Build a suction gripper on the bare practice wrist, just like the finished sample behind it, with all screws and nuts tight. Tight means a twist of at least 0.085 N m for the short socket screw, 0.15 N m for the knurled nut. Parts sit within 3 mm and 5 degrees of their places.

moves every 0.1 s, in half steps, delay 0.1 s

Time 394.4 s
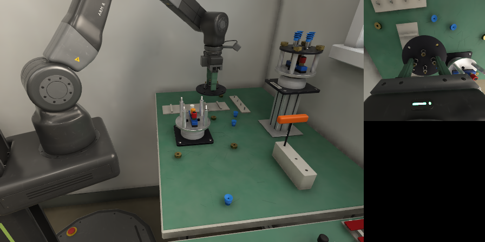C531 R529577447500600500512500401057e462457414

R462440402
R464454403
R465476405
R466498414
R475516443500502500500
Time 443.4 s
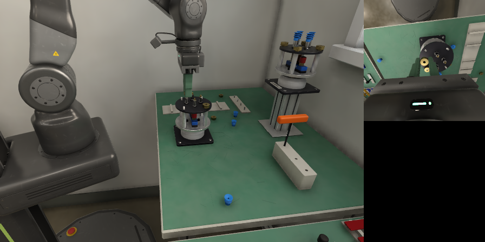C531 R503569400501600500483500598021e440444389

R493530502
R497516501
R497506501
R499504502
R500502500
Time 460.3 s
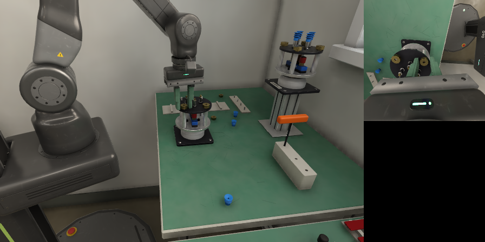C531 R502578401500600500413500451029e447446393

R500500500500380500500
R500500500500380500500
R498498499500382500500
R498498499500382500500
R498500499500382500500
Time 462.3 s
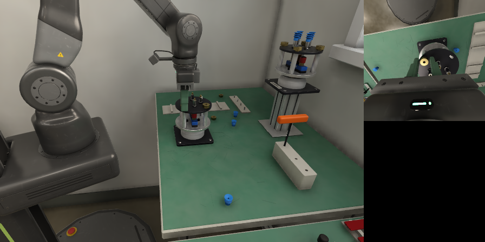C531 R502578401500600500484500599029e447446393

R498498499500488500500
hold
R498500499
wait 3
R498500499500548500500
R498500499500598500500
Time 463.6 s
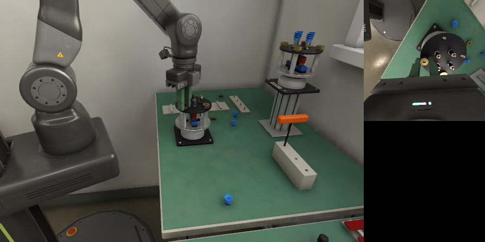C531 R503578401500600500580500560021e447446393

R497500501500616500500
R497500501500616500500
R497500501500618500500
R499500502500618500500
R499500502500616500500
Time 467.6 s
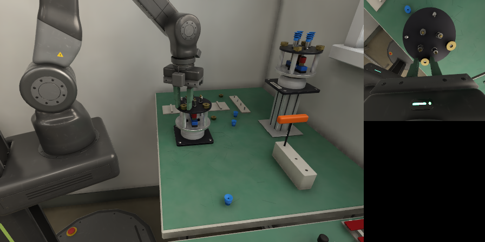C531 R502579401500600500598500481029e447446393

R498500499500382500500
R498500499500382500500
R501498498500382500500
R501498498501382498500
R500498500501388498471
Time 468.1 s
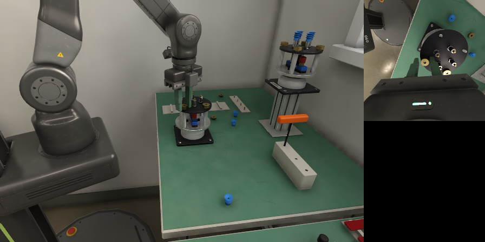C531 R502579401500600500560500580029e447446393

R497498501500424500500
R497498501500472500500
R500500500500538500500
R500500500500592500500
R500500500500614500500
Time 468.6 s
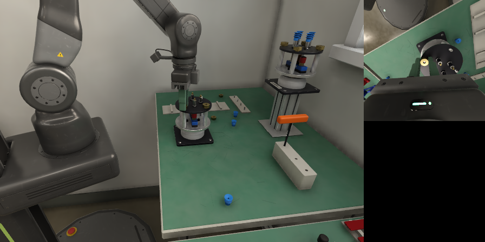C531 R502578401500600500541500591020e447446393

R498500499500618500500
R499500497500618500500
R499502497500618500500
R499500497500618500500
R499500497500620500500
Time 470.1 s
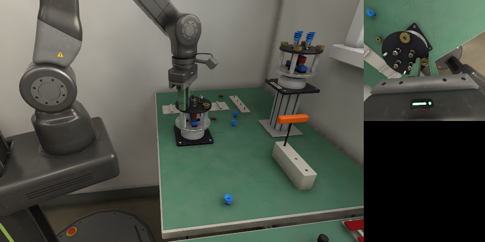C531 R502578401500600500440500420019e447446393

R500500500500620500500
R500500500500620500500
R498500499500620500500
R498500499500620500500
R500500500500620500500
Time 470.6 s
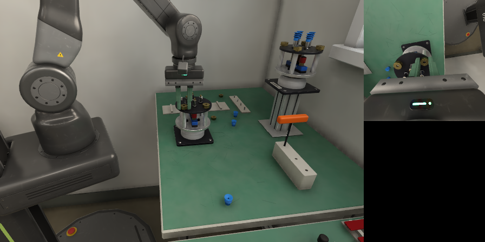C531 R502579401499600500402499519021e447446393

R500498500500614500507
R500498500498578499500
R500498500498536499500
R500498500501512498500
hold
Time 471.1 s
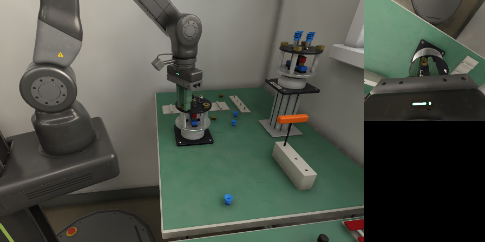C531 R502578401500600500437500578028e447446393

hold
R498500499
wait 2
R498488499
R500472500
R501448503500490500500
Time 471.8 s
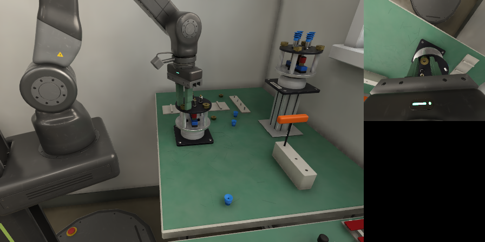C531 R502576401500600501438500578028e445445392

R503430508500476500500
R511438517500446500500
R517458528500418500506
R522480532499406502500
R524492528499404502500
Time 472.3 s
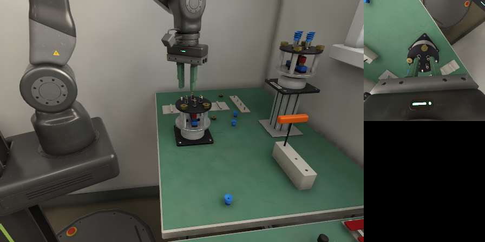C531 R506562406500600500405500532028e438443390

R522500527500404500500
R522504527500404500500
R524506528500402500500
R525508529500402500500
R525512531502404501500
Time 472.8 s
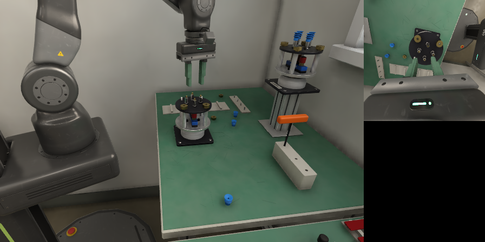C531 R513564414499600499417499444034e445446395

R523514530502404501500
R523514530501402498500
R525514531501402498500
R525516531500404500500
R525518531500404500500
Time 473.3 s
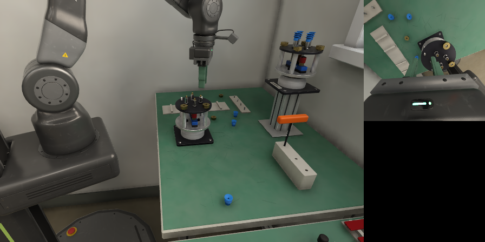C531 R520568423500600499495499400034e453449401

R525520531500402500500
R525520531500402500500
R525524531500404500500
R524528528503404499500
R524534528503404499500
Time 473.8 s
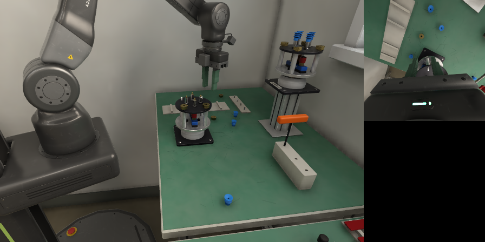C531 R527575431500600500577500436034e462455408

R522542526500404500500
R520560525500408500500
R518578520501418498500
R512592513501444498500
R505594508500470500500
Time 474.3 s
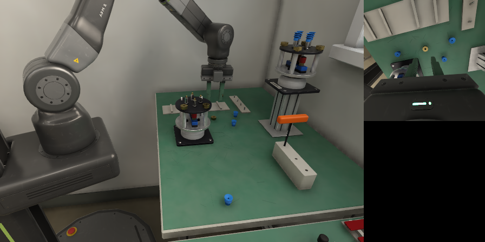C531 R533593437500600500600500507034e474466417

R502576505
R500552500501498498500
R499528497
R499514497
R498504499
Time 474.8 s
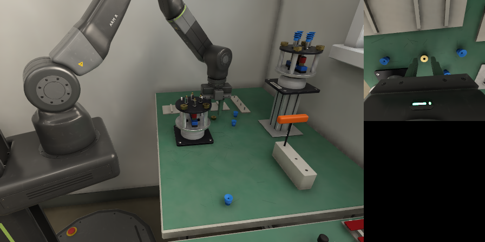C531 R533607438500600500599500512034e481473422

R498502499
hold
hold
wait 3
R497504501
R497508503
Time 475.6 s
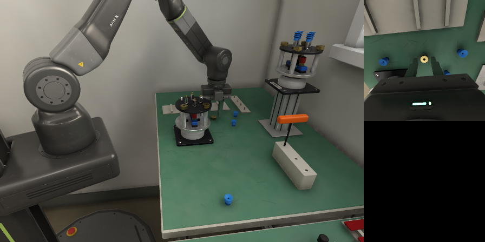C531 R533608438500600500599500512034e481474422

R497514503
R497514501500500500466
R498510499
hold
hold
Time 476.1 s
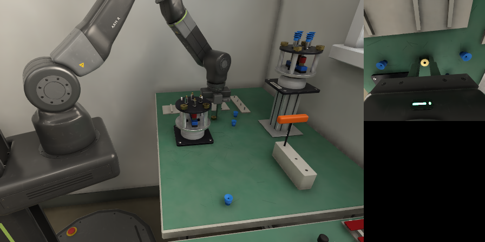C531 R533611439500600500599500512020e482476424

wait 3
R498486499
R498468499
R498444499500496500500
R495426496500490500500
R492406488500470500500
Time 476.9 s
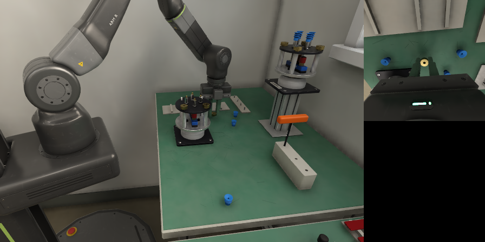C531 R533602439500600500599500514019e477469420

R487396478500448500500
R480406473500428500500
R473426468500414500500
R471444463499408502500
R470454461499406502500
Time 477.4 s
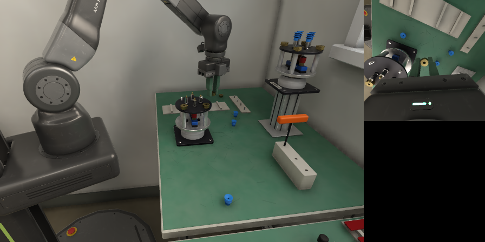C531 R528578432501600500572499569019e463456408

R469462463500406500500
R470468465500406500500
R472480468500410500500
R475494471500420500500
R483508478500440500500
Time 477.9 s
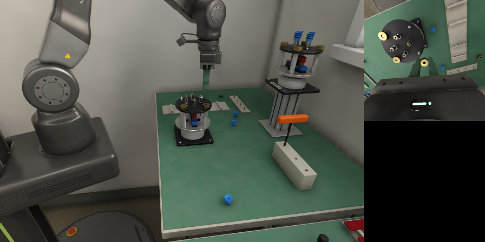C531 R520571423500600501494499600019e454450401

R488516487500462500500
R493516495500482500500
R496512499500494500500
R500506500
R500504500
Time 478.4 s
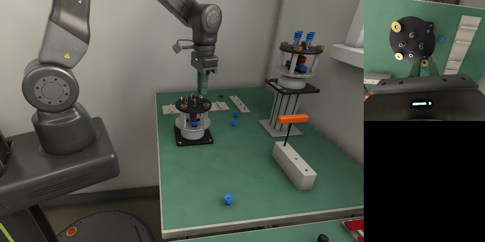C531 R518574421500600500469500595019e455450402

hold
hold
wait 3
R496500499
R496504500
R496504500
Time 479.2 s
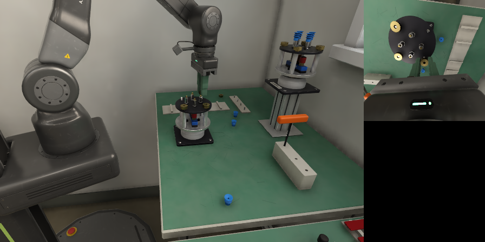C531 R518575421500600501469499595019e456451402

R498504499
R498504499
R498504499
hold
R498502499
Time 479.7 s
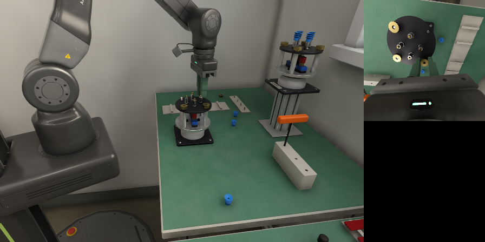C531 R518577421500600500469499595019e457451402

R498504499
R496504499
R496504499
R498504499
hold
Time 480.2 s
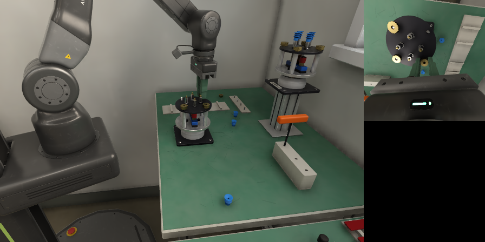C531 R518578421500600501469499595019e457451403

hold
R498502499500548500500
R497502501500598500500
R497500501500616500500
R497500501500618500500
R497500501500618500500
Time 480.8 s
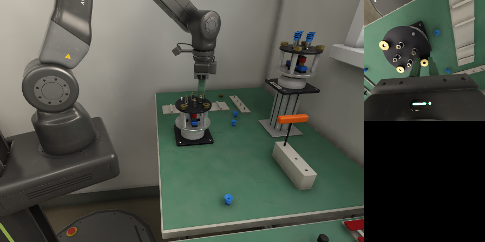C531 R518578421501600500537499593019e457451403

R497500501500616500500
R497502501500616500500
R498502499500618500500
R498502499500618500500
R498502499500616500500
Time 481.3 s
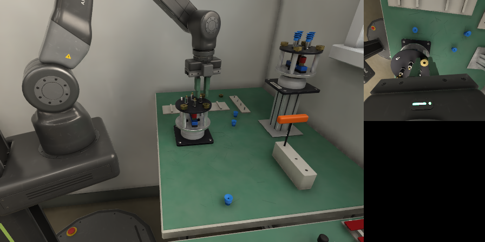C531 R518578421501600500600499508019e457452403

R496500499500616500500
R496500499500618500500
R496500499500618500500
R496500499500616500500
R497500497500616500500
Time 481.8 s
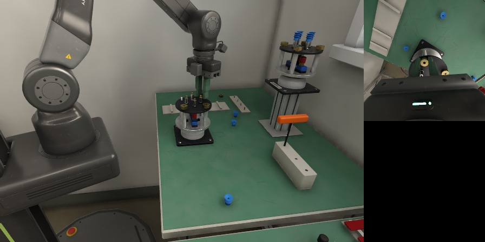C531 R519578421500600499552499414019e457452403

R496500499500616500500
R496500499500616500500
R496500499500618500500
R496498499500618500500
R496498500500616500500
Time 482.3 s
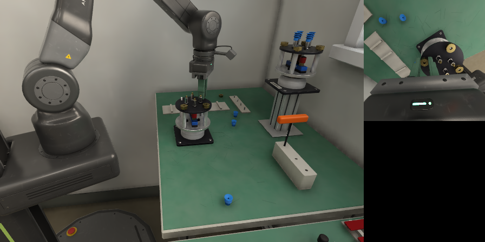C531 R518578420499600499446499416019e458452403

R496498500500616500500
R496498500500616500500
R496498500500618500500
R496498500500618500500
R496498500500616500500
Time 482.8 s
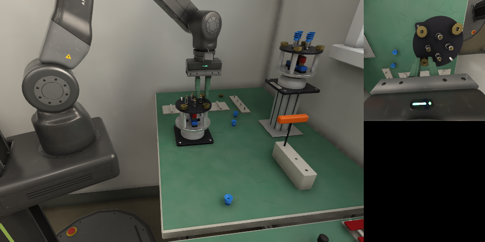C531 R518578420499600500401499510019e458452403

R497498501500610500514
R497498501500574500509
hold
R499496502500462500500
R500496500500408500500
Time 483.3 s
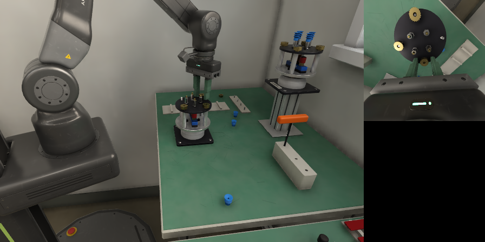C531 R518578421499600501425499566033e457452403

R500498500500386500500
R499498497500382500500
R499498497500382500500
R498498499500382500500
R498498499502382501500
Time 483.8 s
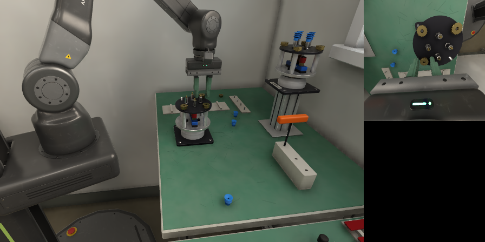C531 R518577421499600500406499465028e457452403

R498498499502382501500
R498498499500382500500
R498500499500382500500
R498500499500382500500
R498500499500380500500
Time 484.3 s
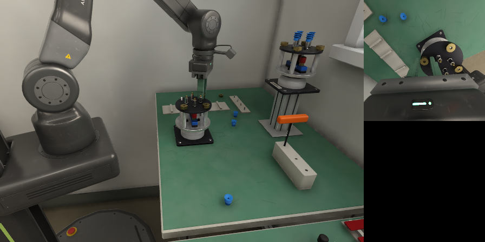C531 R518577420499600499491499400028e457451403

R497498501500380500500
R498498499500382500500
R498500499500382500500
R498500499500382500500
R498498499500382500500
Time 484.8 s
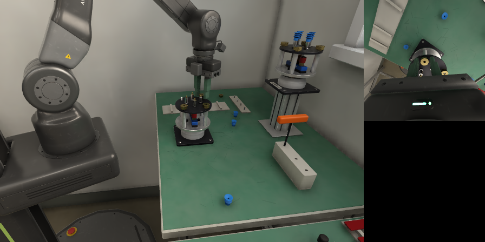C531 R518578421500600499586500449028e457451403

R498498499500382500500
R498498499500382500500
R498500499500382500500
R498500499500382500500
R498498499500382500500
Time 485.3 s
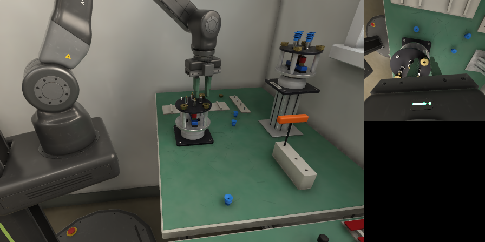C531 R518578421500600500583500555028e457452403

R498498499500382500500
R499498497500388500472
R498498499500424500500
hold
R498500499502538501500
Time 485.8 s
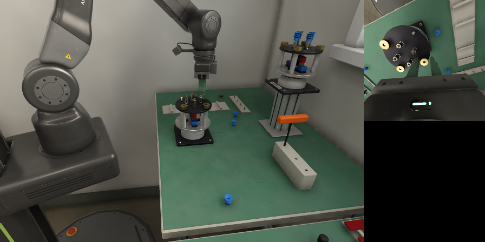C531 R518577421500600500509500600021e457451403

R498500499502592501500
R498498499500616500500
R498498499498618499500
R498498499498618499500
R499498497500618500500
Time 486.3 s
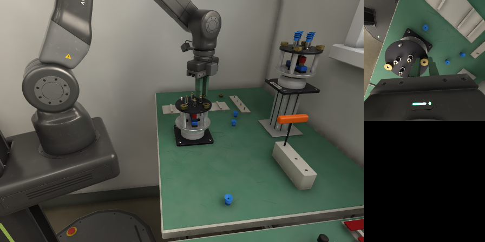C531 R518577421500600500583500556019e457451403

R497498497500618500500
R497498497500620500500
R497498497500620500500
R496498499500618500500
R496498499500618500500
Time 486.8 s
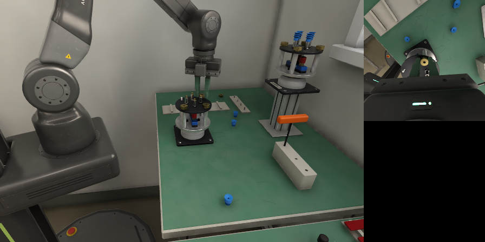C531 R518578421500600500586500449019e457451403

R496498499500618500500
R496498499499618502500
R496498500499618502500
R496498500500618500500
R496498500500618500500
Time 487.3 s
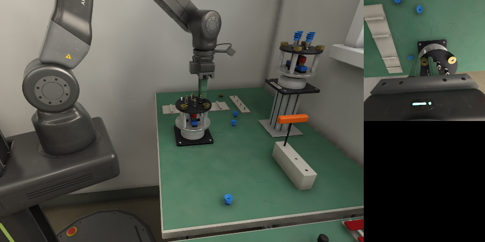C531 R518578420500600500491500400019e457451403

R496498500500618500500
R495498502500618500500
R495498502500620500500
R495498502502620501500
R495498502502618501500
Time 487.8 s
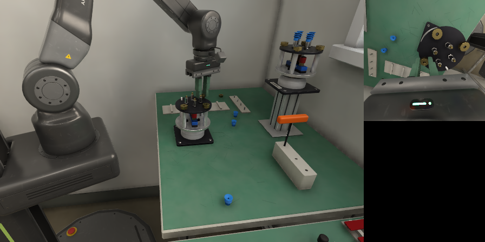C531 R518578420500600500406500466019e457451403

R497498503500618500500
R497500503500618500500
R497500503501610498514
R497500501501576498509
R499500502500536500500
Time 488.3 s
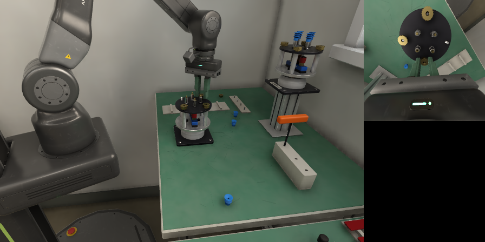C531 R518578421500600500424500565019e457452403

R499500502500512500500
hold
hold
hold
hold
R496498499500450500500
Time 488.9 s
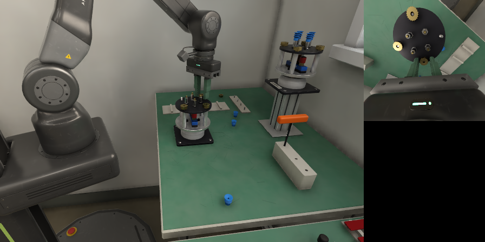C531 R518578421500600500430500572028e457452403

R497498497502402501500
R497498497502386501500
R499498497500384500500
R498498499500382500500
R498498499500382500500
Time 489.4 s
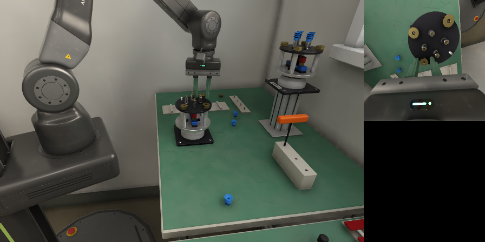C531 R518578420499600500401499488028e457451403

R499498497500384500500
R499500497500384500500
R498500499500384500500
R498498499500382500500
R498498499500382500500
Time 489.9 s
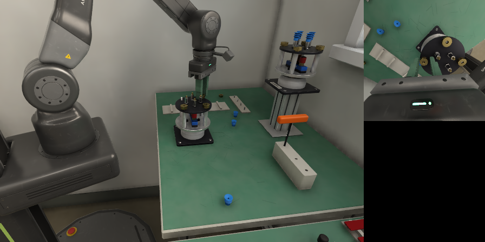C531 R518578420500600500466499406028e457451403

R499498497500384500500
R498498499500384500500
R498498499500384500500
R498498499500384500500
R498500499500382500500
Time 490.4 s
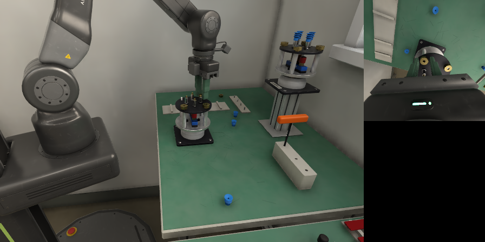C531 R518578420500600500569500428028e457451403

R499500502500382500500
R499500502500384500500
R498498499500384500500
R496498499500384500500
R498498499500384500500
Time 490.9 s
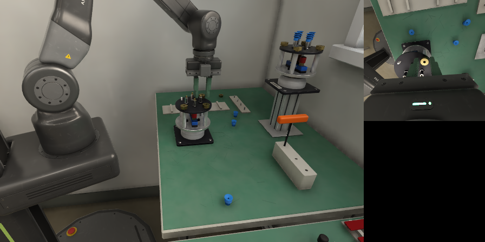C531 R518578421500600500595500530028e457451403

R498500499500382500500
R498500499500382500500
R498500499500384500500
R499498497500384500500
R499498497502390501472
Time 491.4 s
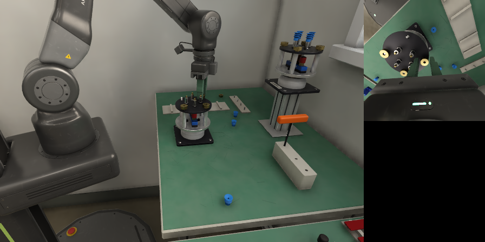C531 R518578421500600500516500599028e457452403

R498498499502426501500
hold
R498500499501538498500
R498500499501592498500
R498500499500614500500
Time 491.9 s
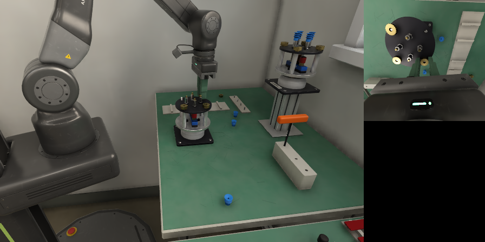C531 R518578421500600501494499600020e457451403

R499500497500618500500
R499500497500618500500
R497498497500618500500
R497498497500618500500
R497498497500618500500
